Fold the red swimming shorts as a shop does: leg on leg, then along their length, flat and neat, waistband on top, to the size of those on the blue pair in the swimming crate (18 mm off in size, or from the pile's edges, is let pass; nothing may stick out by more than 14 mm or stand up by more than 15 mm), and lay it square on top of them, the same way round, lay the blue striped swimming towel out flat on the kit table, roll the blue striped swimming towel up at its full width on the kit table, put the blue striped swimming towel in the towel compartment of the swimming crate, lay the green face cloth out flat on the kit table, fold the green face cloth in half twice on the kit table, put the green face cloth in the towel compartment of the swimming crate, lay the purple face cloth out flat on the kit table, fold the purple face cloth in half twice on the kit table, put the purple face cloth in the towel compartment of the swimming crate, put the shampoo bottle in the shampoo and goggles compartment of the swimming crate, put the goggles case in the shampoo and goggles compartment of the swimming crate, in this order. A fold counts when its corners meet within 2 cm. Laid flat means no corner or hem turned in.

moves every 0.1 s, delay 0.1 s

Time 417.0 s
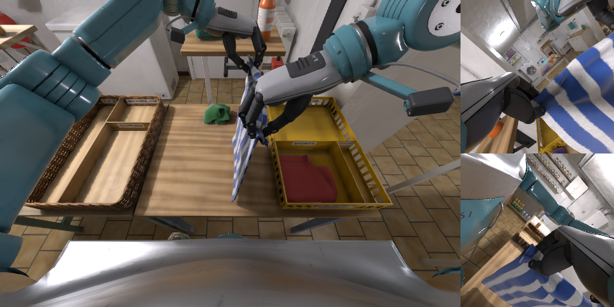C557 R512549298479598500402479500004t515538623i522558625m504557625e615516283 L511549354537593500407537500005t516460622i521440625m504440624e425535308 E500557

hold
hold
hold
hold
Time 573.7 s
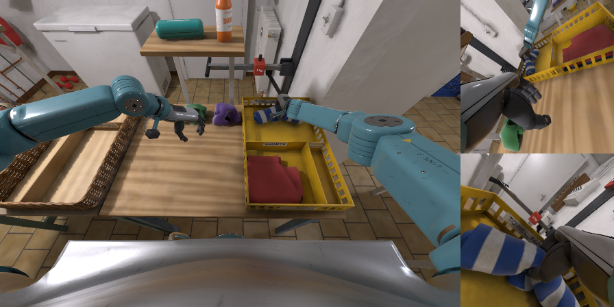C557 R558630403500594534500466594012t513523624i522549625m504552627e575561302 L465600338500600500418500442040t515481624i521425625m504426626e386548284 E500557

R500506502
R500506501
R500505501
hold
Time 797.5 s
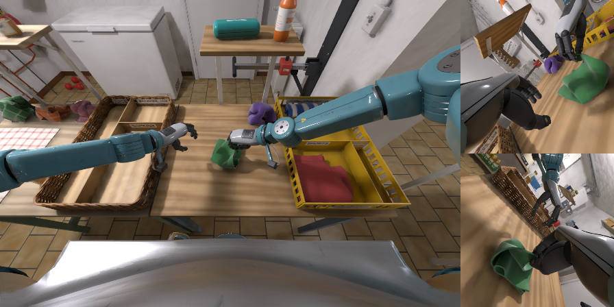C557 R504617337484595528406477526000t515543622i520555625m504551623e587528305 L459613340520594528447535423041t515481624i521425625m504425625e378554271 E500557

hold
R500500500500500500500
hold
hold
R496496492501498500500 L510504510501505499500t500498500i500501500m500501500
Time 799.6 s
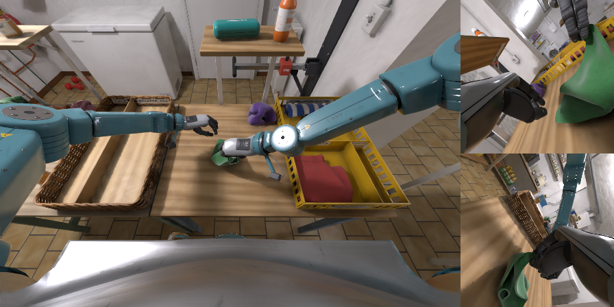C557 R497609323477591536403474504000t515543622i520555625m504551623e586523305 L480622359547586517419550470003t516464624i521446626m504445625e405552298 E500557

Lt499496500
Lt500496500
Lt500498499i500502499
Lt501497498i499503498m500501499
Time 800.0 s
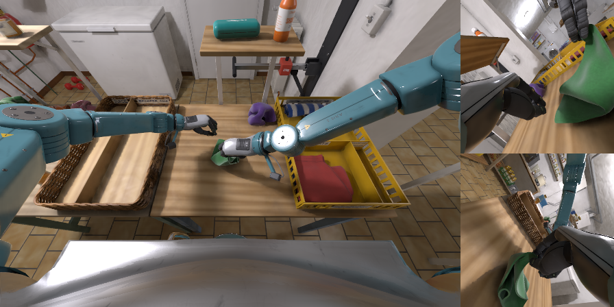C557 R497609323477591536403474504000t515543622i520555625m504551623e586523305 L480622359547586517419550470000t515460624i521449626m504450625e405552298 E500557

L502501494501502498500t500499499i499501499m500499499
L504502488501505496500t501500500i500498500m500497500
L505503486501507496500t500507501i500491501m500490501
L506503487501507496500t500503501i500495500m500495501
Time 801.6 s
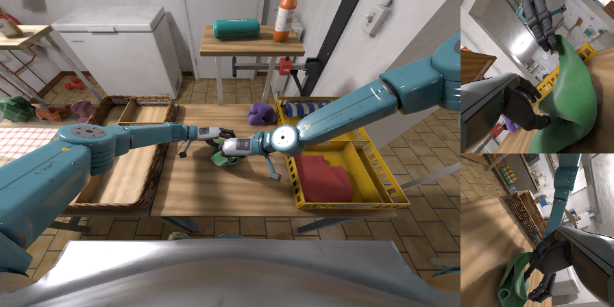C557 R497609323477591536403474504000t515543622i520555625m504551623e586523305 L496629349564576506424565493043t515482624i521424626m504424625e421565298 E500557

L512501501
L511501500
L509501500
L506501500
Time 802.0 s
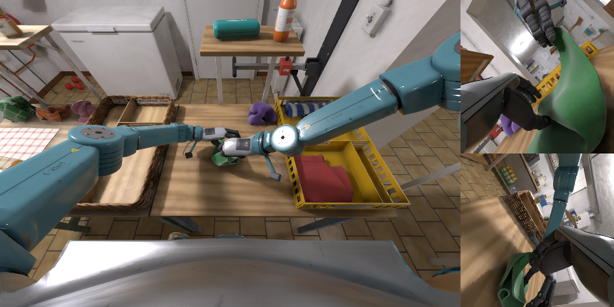C557 R497609323477591536403474504000t515543622i520555625m504551623e586523305 L501630350564576506424565493043t515482624i521424626m504424625e425567299 E500557

hold
L501500500
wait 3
L499501500t501497500i500501500m500501500
L498502500t501493499i500504499m500502499
L498502500t500496500i500505500m500505500
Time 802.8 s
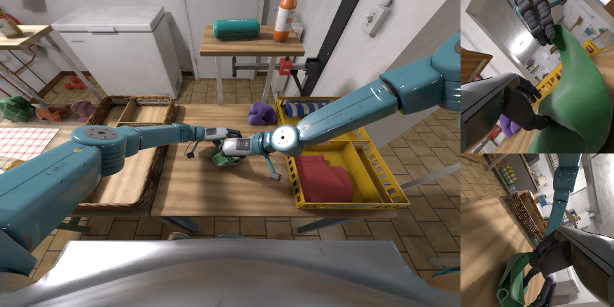C557 R497609323477591536403474504000t515543622i520555625m504551623e586523305 L502630350564576506424565493043t515482624i521424626m504424625e426567299 E500557

L499502500500500501500i500501500m500501500
L499502500t500496500i500503500m500501500
L499502500t500497500i500504500m500504500
L499502500t500496500
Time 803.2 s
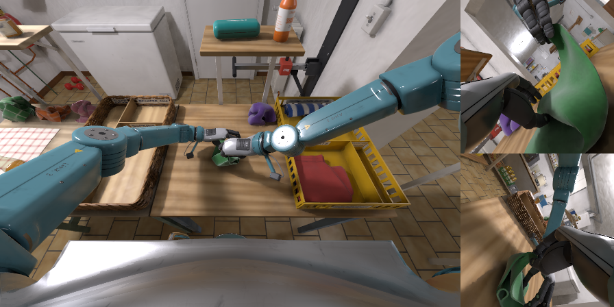C557 R497609323477591536403474504000t515543622i520555625m504551623e586523305 L501631350564577506423564493035t515477624i521428625m504426625e426567299 E500557

L500502500500499500500t500497500i500504500m500505500
L500502500t500497500i500505500m500505500
L500502500500499499500t500496500i500505500m500505500
L500502500i500505500m500505500
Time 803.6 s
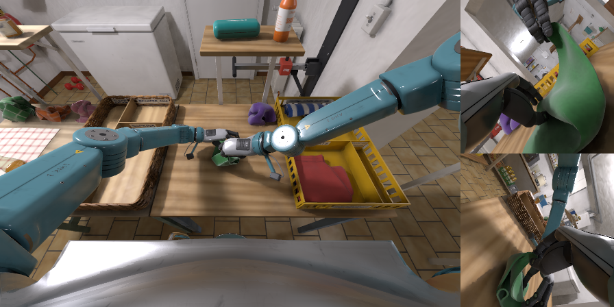C557 R497609323477591536403474504000t515543622i520555625m504551623e586523305 L501632350564577507424564492023t515472624i521434625m504433625e426568298 E500557

Lt500496500i500505500m500505500
L500501500501499499500t500496500i500505500m500505500
Li500506500m500505500
Lt500495500i500507500m500505500
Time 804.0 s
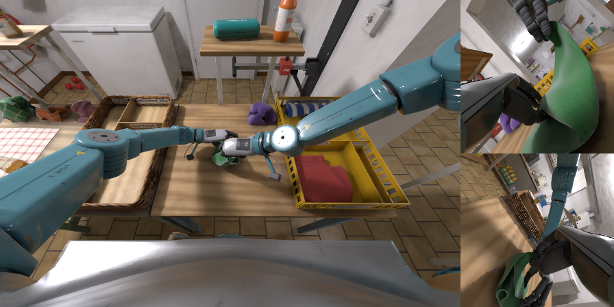C557 R497609323477591536403474504000t515543622i520555625m504551623e586523305 L501632350564576508424565492016t516470625i521438626m504439625e427569298 E500557

Lt500495500i500507499m500505500
Lt500495500i500508499m500505500
Lt500495500i500506500m500505500
Lt500494500i500506500m500505500
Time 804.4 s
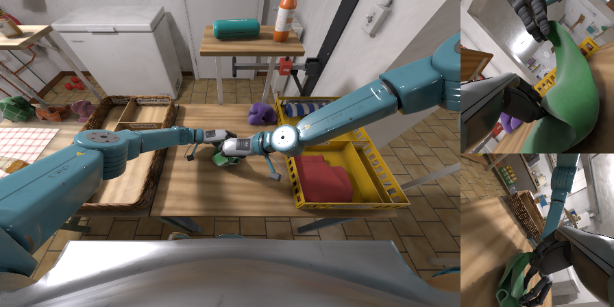C557 R497609323477591536403474504000t515543622i520555625m504551623e586523305 L501632350565576508425565491004t516465625i521446626m504445625e426569298 E500557

Lt500493499i500507498m500506500
Lt500491499m500506500
Lt500491498i499506498m500501499
Lt500486496i498509497m500501499
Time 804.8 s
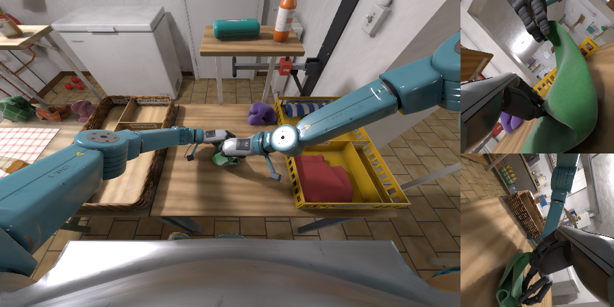C557 R497609323477591536403474504000t515543622i520555625m504551623e586523305 L501632350565576508425565491000t516465626i522448626m504452626e426569298 E500557

Lt501482494i498512495m501502498
L500499500
L496495501
L492490502
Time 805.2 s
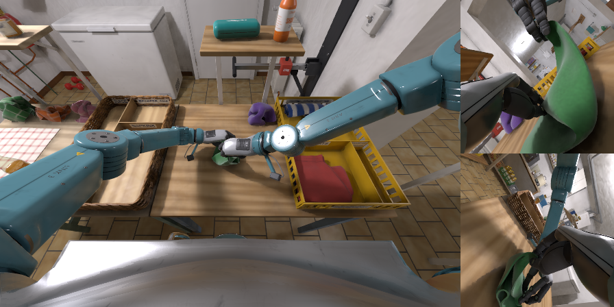C557 R497609323477591536403474504000t515543622i520555625m504551623e586523305 L501632350565576508425565491000t515463626i522447626m505454624e426569298 E500557

L490489503i498514495
L491490503
L493492502
L495493501
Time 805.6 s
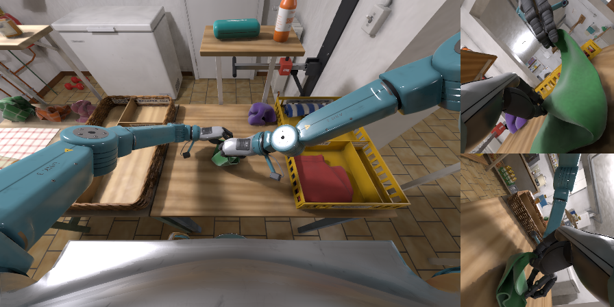C557 R497609323477591536403474504000t515543622i520555625m504551623e586523305 L497628351565576508425565491000t515463626i522447626m505454624e421566298 E500557

L496495501
L497497501
L499499500
hold
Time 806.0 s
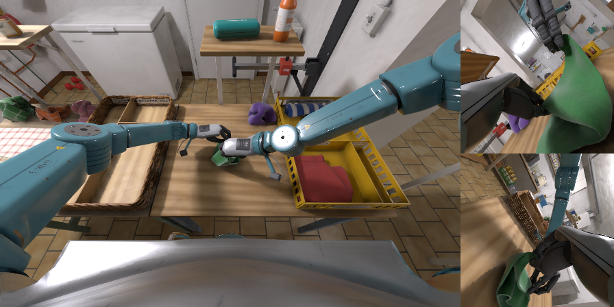C557 R497609323477591536403474504000t515543622i520555625m504551623e586523305 L496626351565576508425565491000t515463626i522448626m505454624e419564299 E500557

hold
hold
R502502504500501500500 L495501504499496501500
R504504509499503500500 L491503507499492502500
R505506511498503501500 L489503509499490503500
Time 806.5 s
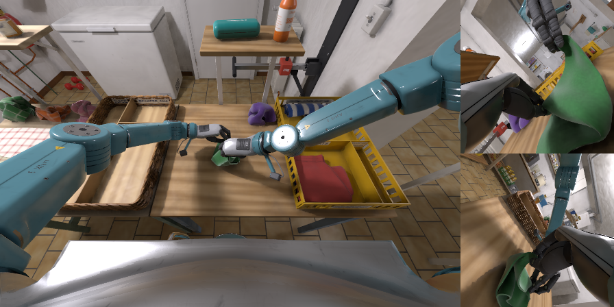C557 R498609324478591536403474505000t515543622i520555625m504551623e586523305 L495626352564576509425565490000t515463626i522448626m505454624e418564298 E500557

R505506511497503501500 L490503508499489503500
R506507512497504501500 L491503508500489503500
R506508513496505501500 L492503506500490502500
R507509514496504502500 L493502505499490502500
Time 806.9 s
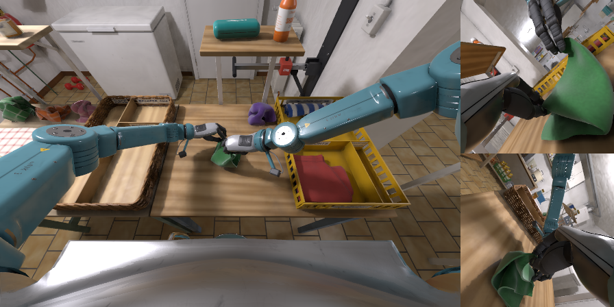C557 R500612329479592533404473512000t515543622i520555625m504551623e588528304 L490628356558579519425561476000t515463626i522448626m505454624e411564296 E500557

R507510515496504502500 L494501505499490502500
R508511516496504502500 L497501503499490503500
R508511516496504503500 L498501502499490503500
R508511515496504503500
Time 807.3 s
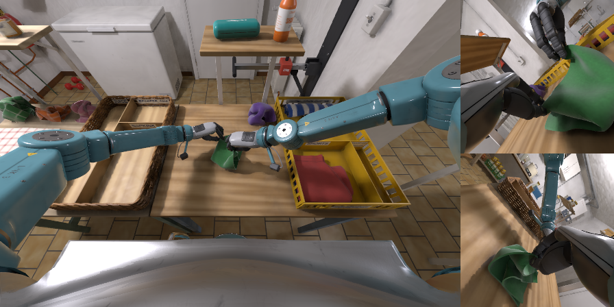C557 R503616335478593529406472518000t515543622i520555625m504551623e591533303 L488628358553581525427558465000t515463626i522448626m505454624e407564294 E500557

R508510514496505502500 L499500500500498500500
R506508513496505502500 L500500500
R505507510496504502500
R504505508496504502500
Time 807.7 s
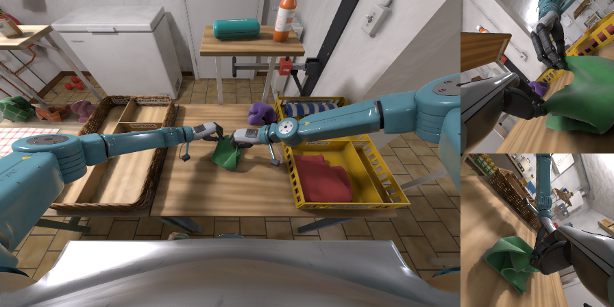C557 R506620341476594525408470526000t515543622i520555625m504551623e593539302 L487628358551582527428557461000t515463626i522448626m505454624e406565292 E500557

R503504505496504502500
hold
R500501500499501500500
hold
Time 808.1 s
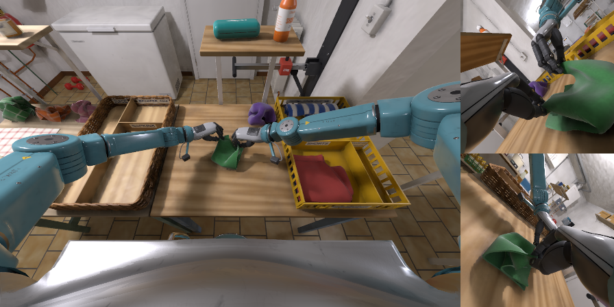C557 R507622343475595521410469532000t515543622i520555625m504551623e593542301 L487628358551582527428557461000t515463626i522448626m505454624e406565292 E500557

hold
hold
L499504499
L499507498
L501505500t501488496i499507497m500497500
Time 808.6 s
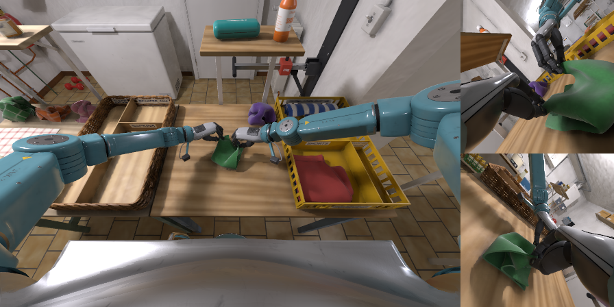C557 R507622343475595521410470532000t515543622i520555625m504551623e593542301 L487629358551582527428558461000t515463626i522448626m505454624e406566292 E500557

L503500502t501492497i499503498m499496501
L504497503t501500499i499493500m499488502
L503496503t501494498i499496500m499495501
L499496501500500501500t501500499i500492499m500493501
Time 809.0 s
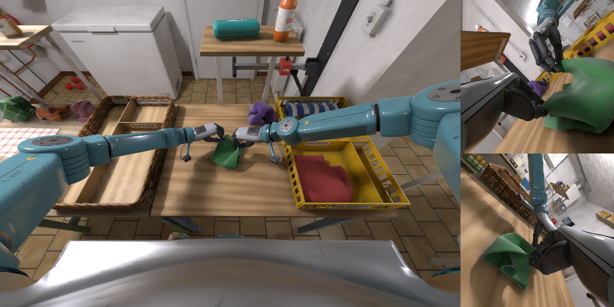C557 R507622343475595521410470532000t515543622i520555625m504551623e593542301 L488630358551582527428558461001t514464625i521447626m504449625e407566292 E500557

L494496497499500502500t501499499i500496498m500498500
L488496495499500502500t501507499i500491497m500493500
L485495494499499502500t500511500i500490500m500489500
L481492493498496503500t500515500i500488501m500486500
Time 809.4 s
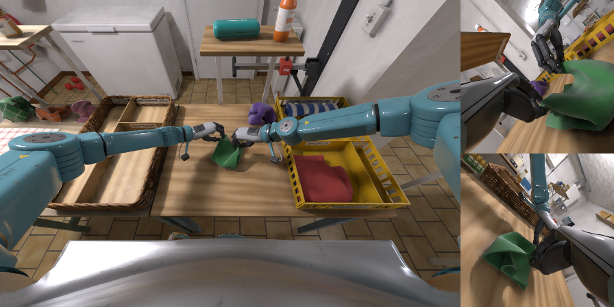C557 R507622343475595521410470532000t515543622i520555625m504551623e593542301 L485628357549583527427555460011t515465624i521438624m504440625e403563292 E500557

L479488491497493504500
L477485490497491504500t500506500
L476484490497491504500
L480486492497491505500
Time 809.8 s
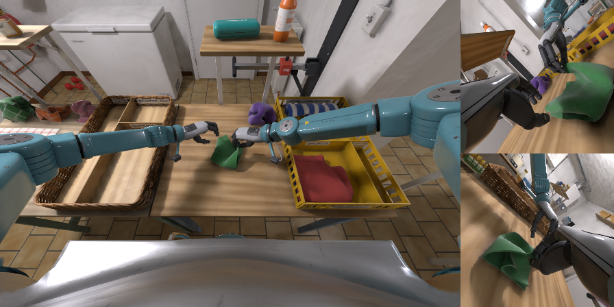C557 R507622343475595521410470532000t515543622i520555625m504551623e593542301 L476623353541587528429550451035t515478624i521428625m504428625e391558285 E500557

L486489494497491505500
L493494497
L498498499499498501500
L500500500
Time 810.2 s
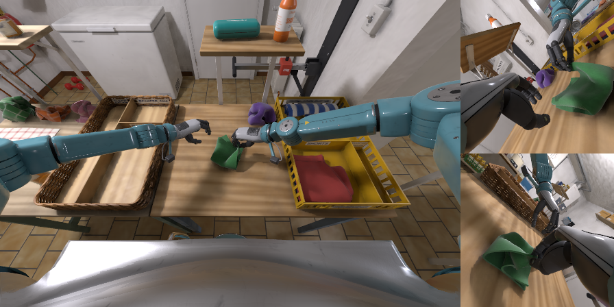C557 R507622343475595521410470532000t515543622i520555625m504551623e593542301 L470619351533590529431544442035t515479624i521428625m504428625e387557282 E500557

hold
hold
hold
R502501504499499502500
R504502508499498504500
